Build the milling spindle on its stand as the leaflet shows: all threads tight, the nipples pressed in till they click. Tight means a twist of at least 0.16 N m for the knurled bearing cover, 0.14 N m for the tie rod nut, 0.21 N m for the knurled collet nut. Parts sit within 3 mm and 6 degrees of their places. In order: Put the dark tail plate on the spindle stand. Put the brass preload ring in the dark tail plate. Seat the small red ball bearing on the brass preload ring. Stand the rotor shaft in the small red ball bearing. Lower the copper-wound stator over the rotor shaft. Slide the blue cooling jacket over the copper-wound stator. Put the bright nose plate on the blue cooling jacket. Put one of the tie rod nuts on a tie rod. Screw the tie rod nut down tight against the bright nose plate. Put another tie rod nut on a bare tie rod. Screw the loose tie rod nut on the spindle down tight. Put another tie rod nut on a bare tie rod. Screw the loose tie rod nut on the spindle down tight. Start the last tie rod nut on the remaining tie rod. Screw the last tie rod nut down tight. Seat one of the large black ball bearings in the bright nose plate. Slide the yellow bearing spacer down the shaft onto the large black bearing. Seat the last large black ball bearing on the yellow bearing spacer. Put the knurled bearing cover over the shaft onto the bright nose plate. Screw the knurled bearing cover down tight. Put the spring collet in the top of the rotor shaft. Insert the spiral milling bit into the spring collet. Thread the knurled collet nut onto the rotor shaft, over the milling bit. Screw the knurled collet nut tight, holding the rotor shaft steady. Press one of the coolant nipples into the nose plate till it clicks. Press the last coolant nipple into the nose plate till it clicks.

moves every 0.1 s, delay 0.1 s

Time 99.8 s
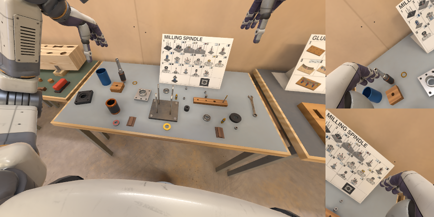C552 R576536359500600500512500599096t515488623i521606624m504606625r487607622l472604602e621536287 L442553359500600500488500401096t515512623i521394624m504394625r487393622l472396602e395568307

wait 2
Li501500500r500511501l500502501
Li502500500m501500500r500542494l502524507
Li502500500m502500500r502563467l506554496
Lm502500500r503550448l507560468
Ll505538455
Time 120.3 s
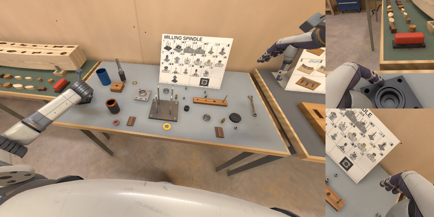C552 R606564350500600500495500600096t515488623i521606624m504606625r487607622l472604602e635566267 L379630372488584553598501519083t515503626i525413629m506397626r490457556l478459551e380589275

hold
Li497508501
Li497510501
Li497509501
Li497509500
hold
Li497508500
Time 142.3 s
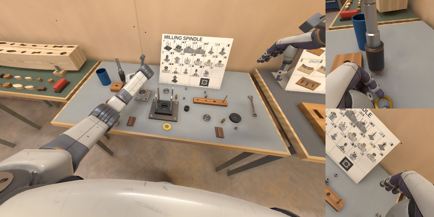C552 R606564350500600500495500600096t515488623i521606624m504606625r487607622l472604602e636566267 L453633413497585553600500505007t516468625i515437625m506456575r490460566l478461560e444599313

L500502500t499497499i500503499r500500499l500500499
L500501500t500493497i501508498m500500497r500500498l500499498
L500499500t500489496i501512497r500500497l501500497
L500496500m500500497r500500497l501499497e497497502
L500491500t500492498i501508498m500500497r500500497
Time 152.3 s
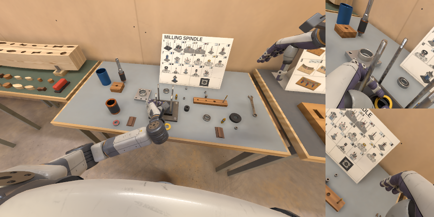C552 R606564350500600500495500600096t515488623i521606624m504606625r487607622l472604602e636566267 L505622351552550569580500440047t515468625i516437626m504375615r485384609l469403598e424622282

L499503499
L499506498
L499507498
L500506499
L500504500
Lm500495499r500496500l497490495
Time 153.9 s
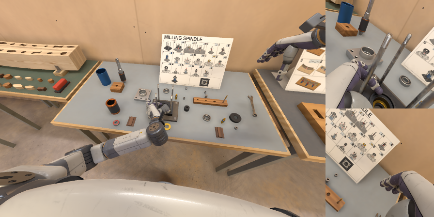C552 R606564350500600500495500600096t515488623i521606624m504606625r487607622l472604602e636566267 L504624351552549570580501440075t514486622i515430625m504362612r484371607l464387592e423623281

Li499503501m500496498r500496498l499497498
Li499504501m500496498r500496498l499497498
Lm500496498r500496498
Li500501500m500496498r500496498l500498499
Li500497499m500496497r499496497l500498498
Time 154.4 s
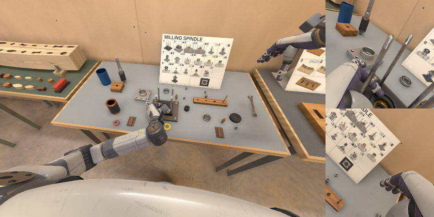C552 R606564350500600500495500600096t515488623i521606624m504606625r487607622l472604602e636566267 L504625351552549569580500440078t515488624i515435626m504355608r483363604l463382589e423623281

L502501500i500499500m500499499r500499499l501500500
L502497500t500503500i500499500m500499499r500499499l500500501
L502490500i500499500e503497507
L502475500l499500500e505495512
L502460500t502504500i500499500l499498498e509494516
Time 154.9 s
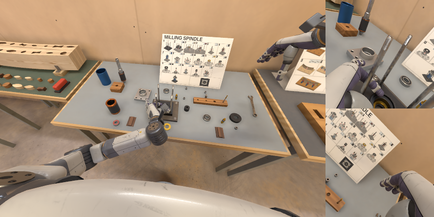C552 R606564350500600500495500600096t515488623i521606624m504606625r487607622l472604602e636566267 L504623350552550569580500440080t513488624i515435626m504351606r483360602l463381589e423622281

L502449500i500499500e514493520
L502445500i500499500e518491524
L502443500i500499500l500499499e521488527
L502443500l500499499e523485528
L502452500e521485525
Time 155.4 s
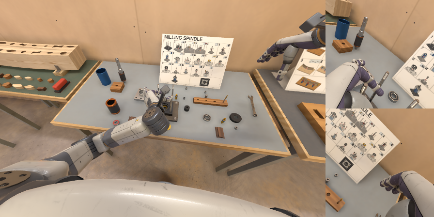C552 R606564350500600500495500600096t515488623i521606624m504606625r487607622l472604602e636566267 L504599351552550569580500440081t514488624i515434626m504351606r483360601l462379587e430618292

L501466500t501502500i501499500l500499499
L500482500
Li501499500
L500499500500500500500i501499500l499499499
Li501499500
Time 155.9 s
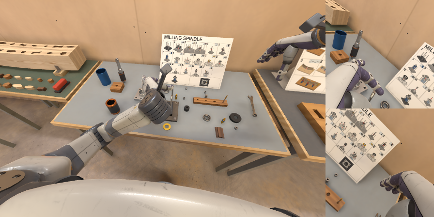C552 R606564350500600500495500600096t515488623i521606624m504606625r487607622l472604602e636566267 L504584350552550569580500440085t515491624i516432626m504351606r483360601l462377586e436613300

L500499499i501499500
L498494498i501499500
L495487495i501499500
L494476492e517501502
L494467490e545516487
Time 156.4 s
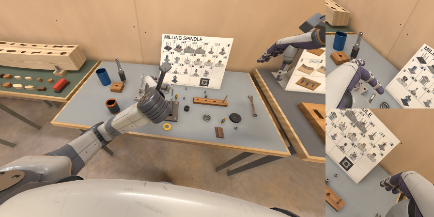C552 R606564350500600500495500600096t515488623i521606624m504606625r487607622l472604602e636566267 L504581350552550569580500440085t515491624i518431626m504351606r483360601l461377585e437612301

L494464490i501500500e567521476
L494465492e571513477
L495472495e557503485
L497481498i501500500e538497492
L498491500e519498496
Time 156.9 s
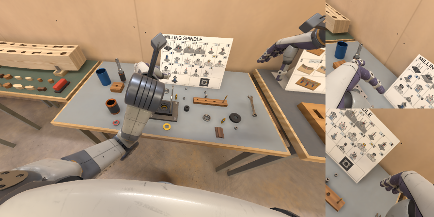C552 R606564350500600500495500600096t515488623i521606624m504606625r487607622l472604602e636566267 L500564345553550569579500439085t516491624i519431626m504351606r483360601l461377585e466618293

L500497500
Li501500500
hold
L500500500
L500501501
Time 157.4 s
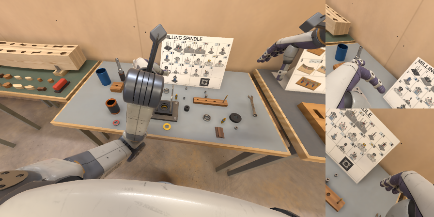C552 R606564350500600500495500600096t515488623i521606624m504606625r487607622l472604602e636566267 L500562345552550569580500440085t516491624i520431626m504351606r483360601l461377585e471617292

L499502503500501502500
L498504507500503504500e487500504
L497505511500504505500e480500507
L496507514500505506500e475500508
L494510517500506507500e470500509
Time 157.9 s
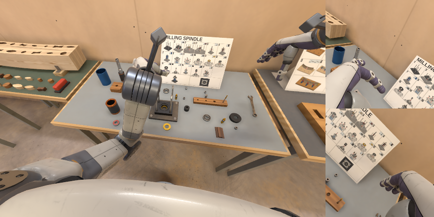C552 R606564350500600500495500600096t515488623i521606624m504606625r487607622l472604602e636566267 L499564348552553567577504436085t515491624i521431626m504351606r483360601l461377585e466617294

L491512519499507508500e464499509
L488513521498508509500e458496509
L484513521498509509500e453493509
L480514521497510509500e450491507
L476514521496510508500e447488505
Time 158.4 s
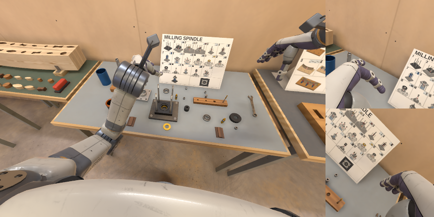C552 R606564350500600500495500600096t515488623i521606624m504606625r487607622l472604602e636566267 L493571358552563558566514426085t515491624i521431626m504351606r483360601l461377585e446616298

L471512520495509507500e444483503
L467509517494508505500e443479501
L463506514493508504500e442476497
L461502511493508504500e444473494
L459500507493508504500e445470490
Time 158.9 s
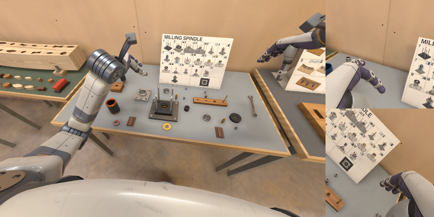C552 R606564350500600500495500600096t515488623i521606624m504606625r487607622l472604602e636566267 L477576367553574542551511415085t515491624i521431626m504351606r483360601l461377585e417607299

L460498502493509505500e448467487
L460497498493509506500e451466483
L461494495494509507500e456466481
L462492493495509506500e461466479
L465489492495508504500e466467479
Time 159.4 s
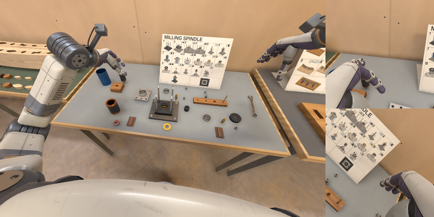C552 R606564350500600500495500600096t515488623i521606624m504606625r487607622l472604602e636566267 L456575366550583524536505407085t515491624i521431626m504351606r483360601l461377585e391590291

L469487491496507503500e471469479
L473486490497506502500e476471480
L476485490498505501500e480473481
L480485491498503500500e484477483
L485487492499503500500e489482487
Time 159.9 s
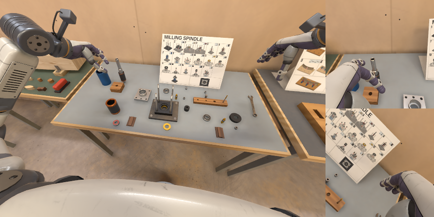C552 R606564350500600500495500600096t515488623i521606624m504606625r487607622l472604602e636566267 L441568361549586513525501403085t515491624i521431626m504351606r483360601l461377585e376574280

L489490494e491487488
L492494496499501500500e494490492
L496497498
hold
hold
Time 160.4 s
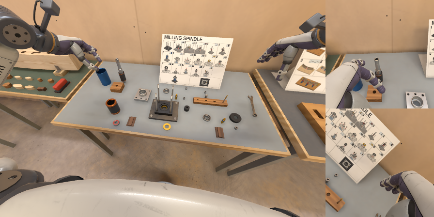C552 R606564350500600500495500600096t515488623i521606624m504606625r487607622l472604602e636566267 L437564358549587511523500403085t515491624i521431626m504351606r483360601l461377585e372567275

L500505496501500499500t500501501i498496500m500514510r500514510l502510510
L498510492501500498500t500493501i495493500m499568516r503567515l511554518
L496515488501500497500t500493501m501599485r506595482l517580492e483471463
L497518486501501497500t500496500m502580454r506575450l514566460e481441453
L498520484501501496500e488413449
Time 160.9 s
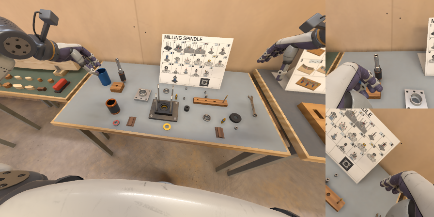C552 R606564350500600500495500600096t515488623i521606624m504606625r487607622l472604602e636566267 L436569355551585512522500403039t515486625i516425626m504440609r488446602l476448592e368562267

L498525480501500495500i499499500r501504478
L494530477501499494500t499498500
L492534476501499493500t500502500i500504499l500500499
L491535477501500493500t500492499i501513498m501501497r500500497l500500498
L493535479501500493500t500497500i500499500m500501500r500500499l500500499
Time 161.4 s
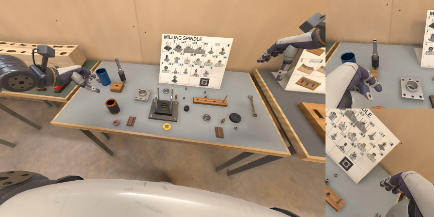C552 R606564350500600500495500600096t515488623i521606624m504606625r487607622l472604602e636566267 L434583344559579514522500403030t515486625i516426625m506456574r490460566l479461560e367528246

L493536480502500494500m500500501r500500501l500500501
L493536481502500494500l500500501
L494537482501500494500r500500501
L495538483500500495500
L495538485500500496500
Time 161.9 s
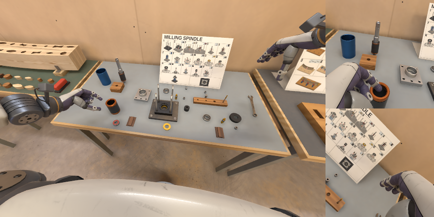C552 R606564350500600500495500600096t515488623i521606624m504606625r487607622l472604602e636566267 L431602334568572516522500403028t515483625i515424626m506456575r490460566l479461560e367529240

L497539487
L499540490500500499500
L503539492
Re500500500 L506534495e499533500
L508525498e500523503
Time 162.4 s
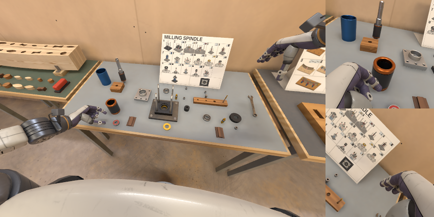C552 R606564350500600500495500600096t515488623i521606624m504606625r487607622l472604602e636566267 L431622328570569516522500402028t515483625i515424626m506456575r490460566l479461560e365548235

L507516500
L504508500
L501503500
hold
hold
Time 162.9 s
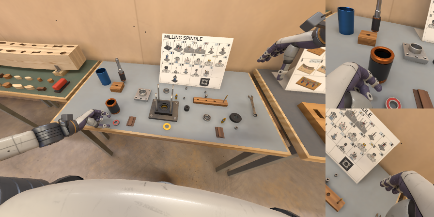C552 R606563350500600500495500600096t515488623i521606624m504606625r487607622l472604602e636566267 L433627328570569516522500403028t515483625i515424626m506456575r490460566l479461560e364555237

L504504501
L508508502
L510509503
L508509502e500504511
L508509502e499494520
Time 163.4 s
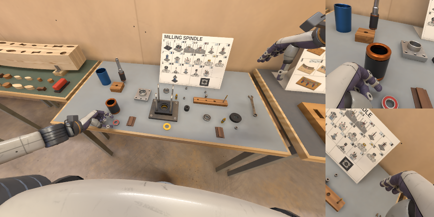C552 R606563350500600500495500600096t515488623i521606624m504606625r487607622l472604602e636566267 L436630329570569516522500403028t515483625i515424626m506456575r490460566l479461560e365559238

L508508502e499491522
L507506502e500494517
L504503501
hold
hold
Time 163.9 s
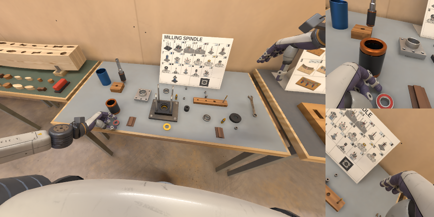C552 R606564350500600500495500600096t515488623i521606624m504606625r487607622l472604602e636566267 L439634330570569516522500402028t515482625i515424626m506456575r490460566l479461560e364557247

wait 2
Lt500494500i500505500
hold
Li500505500
Lt499495500i499505500
Lt499495500i499505500
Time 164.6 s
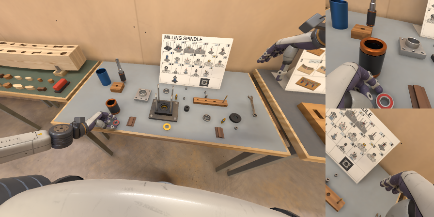C552 R606564350500600500495500600096t515488623i521606624m504606625r487607622l472604602e636566267 L439634330570569516522500402020t516477625i516428626m506456575r490460566l479461560e364557247

Lt499500500i500506500
Lt500496499i501505499m500500499r500500499
Lt500493498i501508498m500500497r500500497l500500497
Lt500494499i500504499l501500497
Lm500500497r500500497
